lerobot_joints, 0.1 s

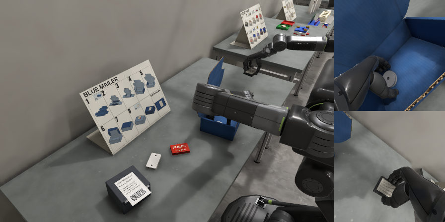R joints 69 93 -70 112 70 -52 32, 432 -463 924, 0 0 -100, 100 -9 0, 49, tips 15 14 124, 20 77 125, 4 78 125, -12 78 121, -28 74 109. L joints 92 6 -117 107 42 -76 113, 412 -57 799, 0 0 -100, -100 7 0, 70, tips 15 -4 124, 21 -89 125, 4 -90 125, -13 -90 121, -28 -92 108. Torso joints 263. Base. Camera 80 826 1550, 48 -64 -60, -80 -61 1
{"right_j1.pos": 68.9, "right_j2.pos": 92.6, "right_j3.pos": -70.0, "right_j4.pos": 112.4, "right_j5.pos": 70.3, "right_j6.pos": -52.1, "right_j7.pos": 32.4, "right_grip.pos": 51, "right_thumb_x.pos": 14.8, "right_thumb_y.pos": 14.0, "right_thumb_z.pos": 124.4, "right_index_x.pos": 20.5, "right_index_y.pos": 77.4, "right_index_z.pos": 125.3, "right_middle_x.pos": 3.7, "right_middle_y.pos": 77.8, "right_middle_z.pos": 125.3, "right_ring_x.pos": -11.8, "right_ring_y.pos": 77.5, "right_ring_z.pos": 121.1, "right_little_x.pos": -27.6, "right_little_y.pos": 74.1, "right_little_z.pos": 109.4, "left_j1.pos": 92.4, "left_j2.pos": 5.6, "left_j3.pos": -116.5, "left_j4.pos": 107.3, "left_j5.pos": 42.3, "left_j6.pos": -75.8, "left_j7.pos": 113.3, "left_grip.pos": 73, "left_thumb_x.pos": 14.7, "left_thumb_y.pos": -4.4, "left_thumb_z.pos": 124.0, "left_index_x.pos": 21.4, "left_index_y.pos": -89.3, "left_index_z.pos": 125.5, "left_middle_x.pos": 4.4, "left_middle_y.pos": -89.8, "left_middle_z.pos": 125.1, "left_ring_x.pos": -13.0, "left_ring_y.pos": -89.6, "left_ring_z.pos": 121.4, "left_little_x.pos": -27.7, "left_little_y.pos": -91.8, "left_little_z.pos": 108.3, "t1.pos": 263.4, "forward.pos": 0.0, "left.pos": 0.0, "turn_left.pos": 0.0}

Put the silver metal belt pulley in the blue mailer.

{"right_j1.pos": 68.9, "right_j2.pos": 92.6, "right_j3.pos": -70.0, "right_j4.pos": 112.4, "right_j5.pos": 70.3, "right_j6.pos": -52.2, "right_j7.pos": 32.4, "right_grip.pos": 35, "right_thumb_x.pos": 15.4, "right_thumb_y.pos": 35.0, "right_thumb_z.pos": 120.6, "right_index_x.pos": 20.7, "right_index_y.pos": 64.9, "right_index_z.pos": 123.3, "right_middle_x.pos": 4.0, "right_middle_y.pos": 72.2, "right_middle_z.pos": 124.3, "right_ring_x.pos": -11.9, "right_ring_y.pos": 75.5, "right_ring_z.pos": 121.3, "right_little_x.pos": -27.5, "right_little_y.pos": 73.9, "right_little_z.pos": 109.4, "left_j1.pos": 94.6, "left_j2.pos": 6.6, "left_j3.pos": -114.3, "left_j4.pos": 109.4, "left_j5.pos": 44.9, "left_j6.pos": -77.3, "left_j7.pos": 112.2, "left_grip.pos": 74, "left_thumb_x.pos": 14.8, "left_thumb_y.pos": -4.3, "left_thumb_z.pos": 124.0, "left_index_x.pos": 21.3, "left_index_y.pos": -88.7, "left_index_z.pos": 125.6, "left_middle_x.pos": 4.4, "left_middle_y.pos": -89.3, "left_middle_z.pos": 125.1, "left_ring_x.pos": -13.0, "left_ring_y.pos": -89.8, "left_ring_z.pos": 121.4, "left_little_x.pos": -27.6, "left_little_y.pos": -92.0, "left_little_z.pos": 108.3, "t1.pos": 263.4, "forward.pos": 0.0, "left.pos": -0.1, "turn_left.pos": 0.0}
